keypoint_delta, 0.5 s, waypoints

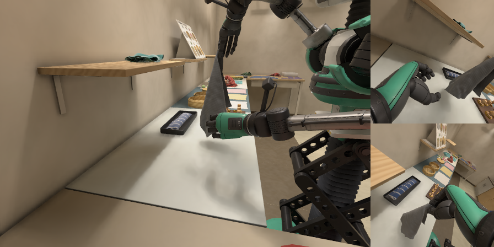R 142 4 869, -17 98 9, 10 -8 99, 0, tips 16 40 125, 20 50 126, 4 47 125, -12 47 122, -28 49 109. L 129 218 643, 6 38 92, 100 1 -7, 47, tips 15 -16 125, 21 -78 125, 4 -78 125, -13 -78 121, -27 -80 109. Base. Camera 406, 0 33 94, 100 0 0

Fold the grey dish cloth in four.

R499500500500501497504500506t501522491i499486494m500495497r500500500 L503504501494497502503498500t500500500m500500500r500500500l499501501 B500500500
